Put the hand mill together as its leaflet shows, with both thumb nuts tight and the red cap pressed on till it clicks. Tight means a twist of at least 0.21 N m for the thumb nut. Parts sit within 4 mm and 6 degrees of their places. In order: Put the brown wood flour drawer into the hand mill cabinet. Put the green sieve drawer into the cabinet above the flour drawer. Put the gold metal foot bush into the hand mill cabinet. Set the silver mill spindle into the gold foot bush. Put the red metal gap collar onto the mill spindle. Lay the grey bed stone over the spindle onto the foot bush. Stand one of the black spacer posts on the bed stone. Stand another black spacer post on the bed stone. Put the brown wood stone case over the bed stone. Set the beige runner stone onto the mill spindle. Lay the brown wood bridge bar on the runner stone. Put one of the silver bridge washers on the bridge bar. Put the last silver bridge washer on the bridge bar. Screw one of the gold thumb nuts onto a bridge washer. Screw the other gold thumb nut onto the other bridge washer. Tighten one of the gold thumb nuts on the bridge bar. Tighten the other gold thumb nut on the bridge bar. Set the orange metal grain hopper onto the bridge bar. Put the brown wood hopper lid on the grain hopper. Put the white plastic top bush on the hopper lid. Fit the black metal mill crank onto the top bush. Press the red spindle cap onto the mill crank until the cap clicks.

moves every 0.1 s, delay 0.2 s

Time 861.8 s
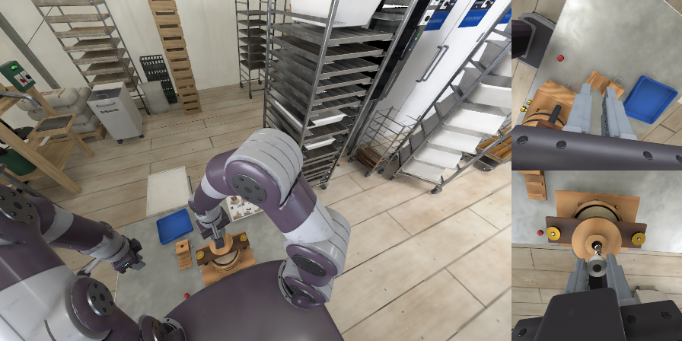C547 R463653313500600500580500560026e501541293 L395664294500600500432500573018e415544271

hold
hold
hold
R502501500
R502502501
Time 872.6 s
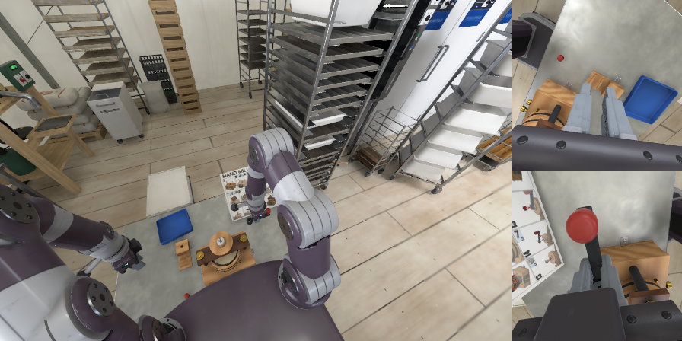C547 R494681342501600501538501408015e505557321 L395664293500600500432500573018e415544271

R468459464
R468459463498501501500
R469462464
R474469469
R480478476
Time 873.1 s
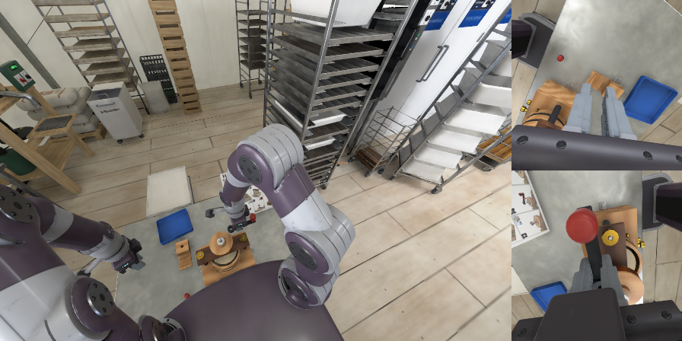C547 R477660324500600501537501407015e504543299 L395664293500600500432500573018e415544271

R488493485
R493504493
R498506497
hold
hold
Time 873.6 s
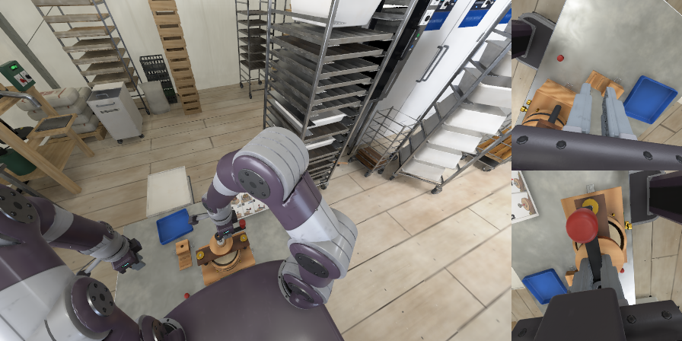C547 R471657317500600500537500407015e503542295 L395664293500600500432500573018e415544271

hold
R501499499
hold
hold
R502499499
hold
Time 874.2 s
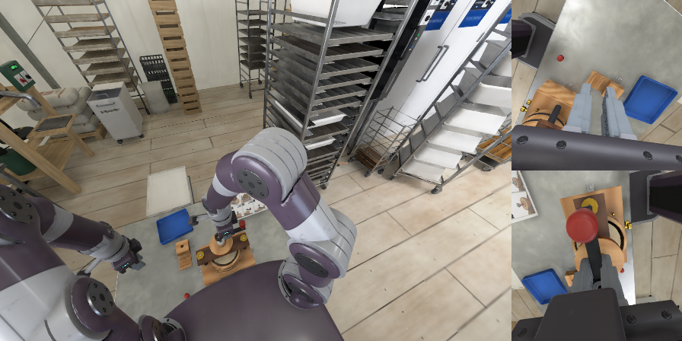C547 R471657317500600500537500407015e503542295 L395664293500600500432500573018e415544271

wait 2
R501500500
R502501500
R502502500
R502503500
R501504499
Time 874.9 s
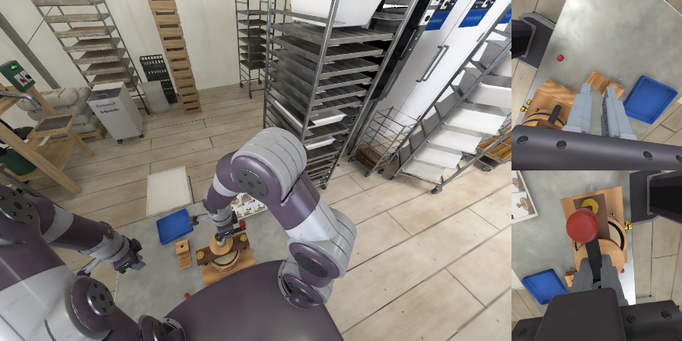C547 R471657317500600500537500407015e503542295 L395664293500600500432500573018e415544271

R501504499
R501504499
R501504499
R502504499
R502504499
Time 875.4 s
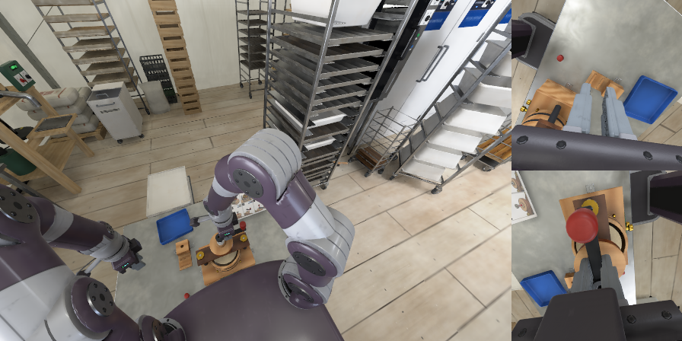C547 R471660317500600500537500407015e501544296 L395664294500600500432500573018e415544271

R501504499
R501504499
R501505499
R501505499
R501504499
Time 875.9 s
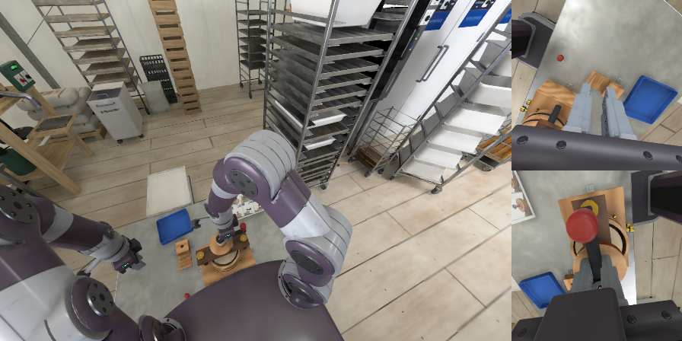C547 R471663317500600500537500407015e499545298 L395664293500600500432500573018e415544271

R501503500
R501504500
R501504499
R502504499
R501499499500500500500
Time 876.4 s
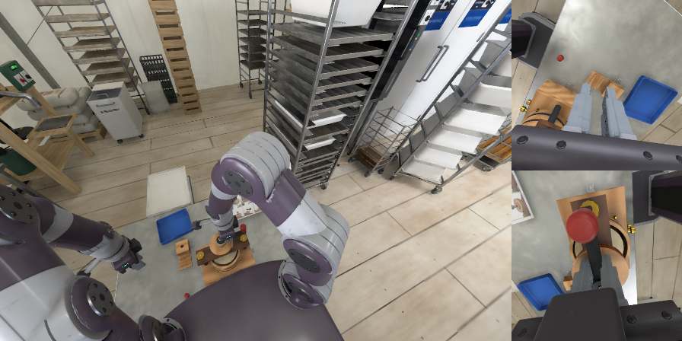C547 R471665317499600500537500407015e498546299 L395664294500600500432500573018e415544271

hold
hold
hold
hold
hold
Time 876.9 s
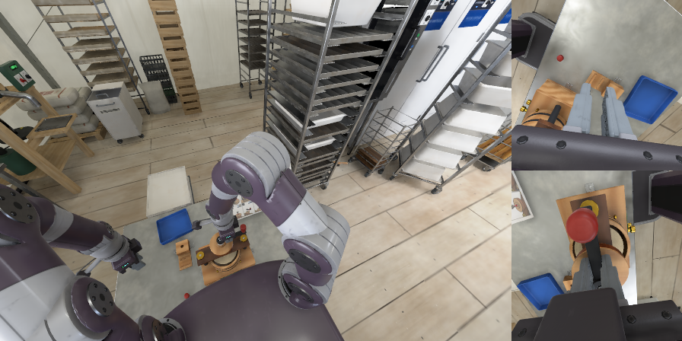C547 R471665317499600500537500407015e498546298 L395664293500600500432500573018e415544271

R502499499501500499516 L507513496500501500517
R502497499 L515528492
R501482499500499500500 L521541488500502500500
R501466500 L525548485500503500500
R502457500500497500500 L528552483501504501500
R504456501500495499500 L530554482501504501500
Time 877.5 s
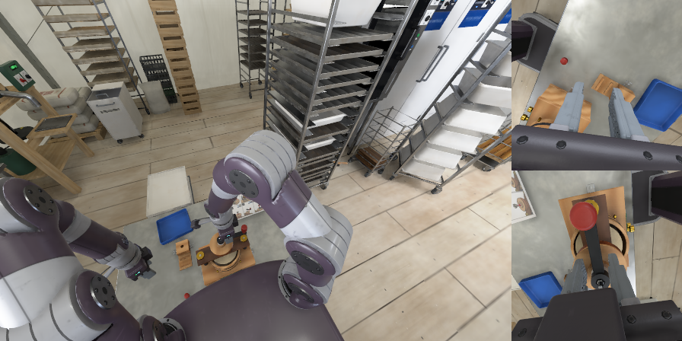C547 R471658317500600500538500407031e503542295 L403681289501600499434501575035e410554281

R512466505500495499500 L531553482501503500500
R521481511499495499500 L530552484500503500500
R534496518499493499500 L526550485500503500500
R545508524500491499500 L520546487501503500500
R552519528500490499500 L514536491
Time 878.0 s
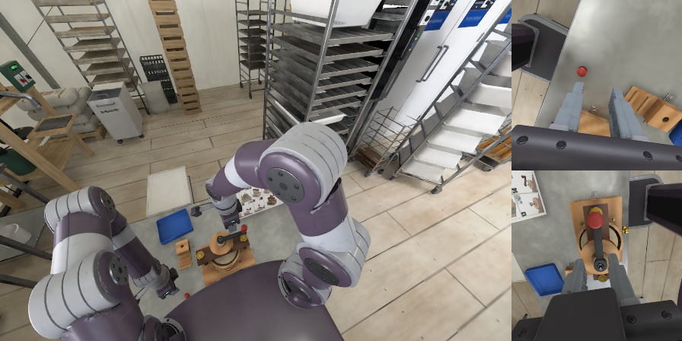C547 R479644322500600500547500412031e515536290 L418709281500600499439501579035e407586300

R555524529501489499500 L509525494
R556526529501489499500 L504512497
R556525529501490499500
R554523529501491499500 L501500499
R550521527501493498500
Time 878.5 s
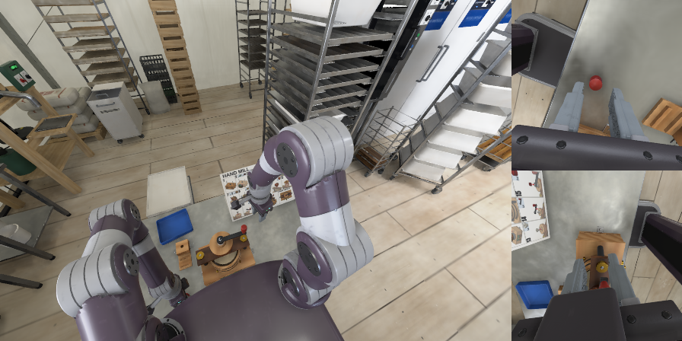C547 R504655336499600499562500421031e519539299 L421721278500600500440500580035e408600303

R540516520501496498500
R528510513
R515505507
hold
hold
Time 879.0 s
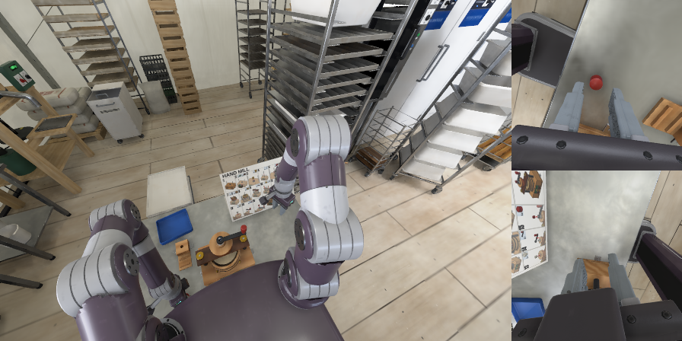C547 R524664347500600499568500427031e526545313 L421721278500600500440500580035e407600302

hold
R501499499
L500501500
L500510499
L500519499
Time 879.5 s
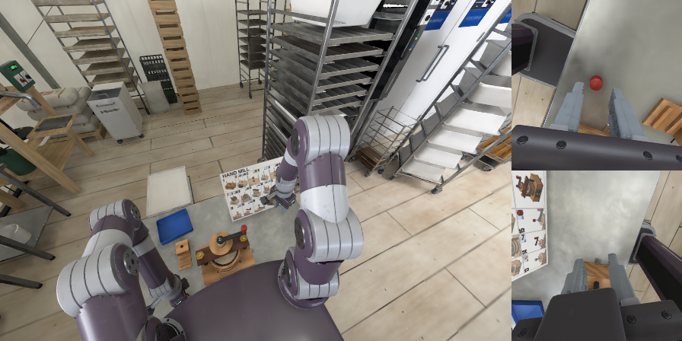C547 R525664348501600500568500427031e527545314 L421722278500600500440500580035e408601303

L500521499
L500518499
L500510499
L500503498
hold
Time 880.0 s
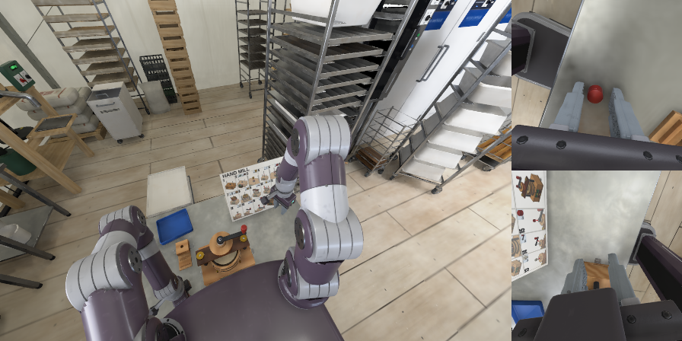C547 R525664347501600500568500427031e527545314 L421731278500600500440500580035e407610303

L501499499500500501465
hold
hold
hold
hold
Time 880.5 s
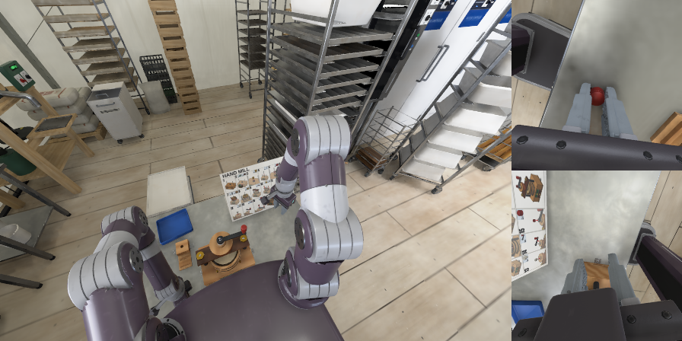C547 R525664348501600500568500427031e527545314 L421731278500600500440500580019e408610303

hold
L500483500
L500464500
L502449501
L505441503
L512439507
L518440512
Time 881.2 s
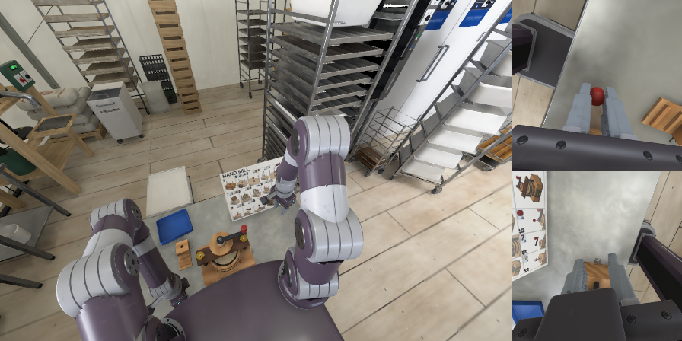C547 R525664347501600500568499427031e527546314 L422714279499600500440499580019e411589302

L524443518e548431478
L529445523e551435466
L534448526e549443459
L536451528e540454456
L536454530e530465459
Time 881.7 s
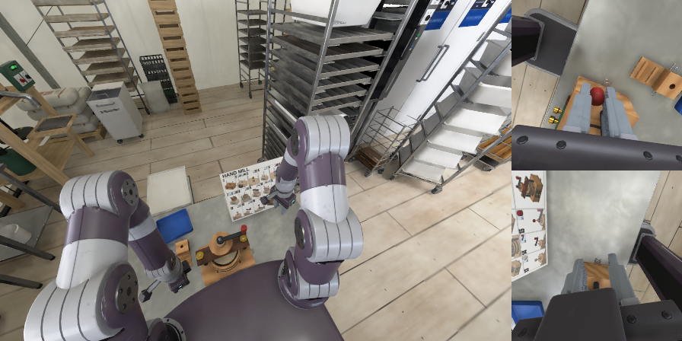C547 R524664347501600500568499427031e527546314 L433684288498600500440499580019e436554288

L535455532e524473465
L539458532e519481476
L538461532
L533468528
L526477521
